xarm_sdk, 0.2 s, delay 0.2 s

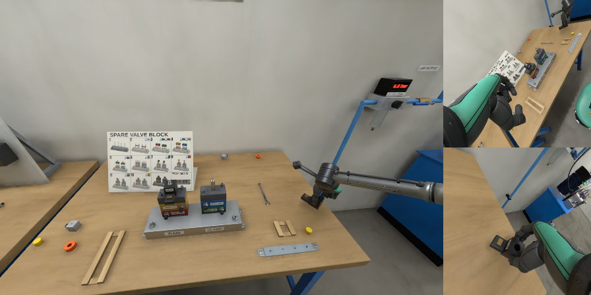R 508 -461 81, -1 -1 -100, 54 -84 0, 32, tips 15 25 124, 24 72 125, 7 72 125, -10 42 57, -22 42 51. L 271 328 446, 0 0 -100, -86 51 0, 12, tips 17 -28 106, 17 -67 108, 6 -44 74, -10 -40 66, -21 -39 59. Base. Camera 115 -11 600, 85 -10 -52, -11 -99 1
right.set_servo_cartesian([508.4, -461.2, 81.3, -179.9, 0.8, 32.6])
right.set_gripper_position(286)
right.move_thumb(15.5, 24.7, 123.9)
right.move_index(23.8, 72.0, 125.2)
right.move_middle(6.8, 72.1, 124.8)
right.move_ring(-10.2, 41.5, 56.5)
right.move_little(-21.8, 41.5, 51.3)
left.set_servo_cartesian([270.9, 327.6, 446.4, 180.0, -0.1, -120.4])
left.set_gripper_position(108)
left.move_thumb(17.2, -27.9, 106.2)
left.move_index(17.2, -66.6, 108.0)
left.move_middle(6.3, -43.5, 74.0)
left.move_ring(-9.8, -40.2, 65.7)
left.move_little(-21.0, -38.7, 59.3)
base.move(0.0, 0.0, 0.0)

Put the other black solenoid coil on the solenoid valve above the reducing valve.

right.set_servo_cartesian([514.1, -354.1, 136.6, -179.7, 0.3, 68.7])
right.set_gripper_position(153)
right.move_thumb(17.5, 48.7, 116.9)
right.move_index(22.8, 60.0, 122.2)
right.move_middle(5.8, 61.1, 120.8)
right.move_ring(-10.2, 43.5, 55.5)
right.move_little(-21.5, 41.6, 51.3)
left.set_servo_cartesian([270.4, 328.5, 446.2, 180.0, -0.1, -120.4])
left.set_gripper_position(109)
left.move_thumb(17.1, -27.8, 106.2)
left.move_index(17.1, -66.3, 108.0)
left.move_middle(6.0, -43.7, 74.6)
left.move_ring(-10.0, -40.0, 65.3)
left.move_little(-20.7, -38.8, 59.3)
base.move(0.0, 0.1, 0.0)
